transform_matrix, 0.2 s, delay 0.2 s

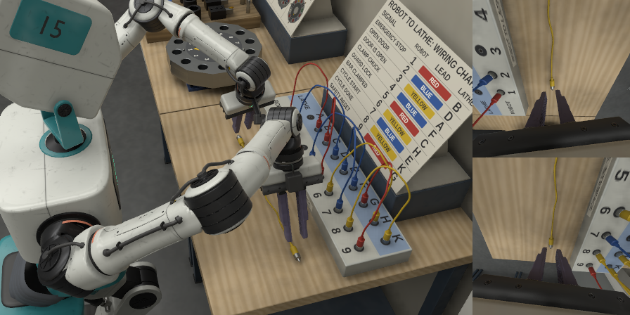R 503 -185 68, 3 -39 -92, 100 -4 5, 24. L 492 196 69, 2 40 -92, -99 -12 -8, 24. Base. Camera 184 -823 973, 20 69 -69, 96 -28 0
right matrix: 0.058 0.998 0.035 0.503 0.922 -0.040 -0.385 -0.185 -0.383 0.054 -0.922 0.068; gripper: 0.024
left matrix: 0.142 -0.990 0.021 0.492 -0.909 -0.122 0.398 0.196 -0.391 -0.075 -0.917 0.069; gripper: 0.024
base: 0.000 0.000 0.000

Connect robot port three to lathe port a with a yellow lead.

right matrix: -0.023 1.000 0.015 0.502 0.868 0.028 -0.496 -0.189 -0.496 0.001 -0.868 0.047
left matrix: 0.031 -0.999 -0.017 0.491 -0.868 -0.035 0.496 0.197 -0.496 -0.001 -0.868 0.047
